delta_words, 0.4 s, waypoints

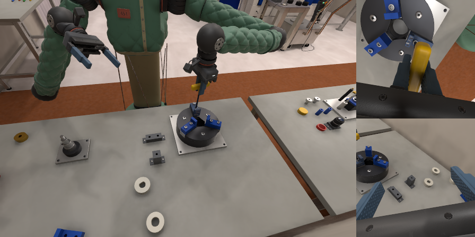R -231 307 489, 72 36 -59, -43 -44 -79, 110. L 117 430 525, 0 100 0, -44 0 90, 17. Camera 648, 5 76 65, 100 -6 0

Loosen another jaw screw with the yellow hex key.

R right 0 tipaway 0 L left 1 near 1 ccw 50 close 17
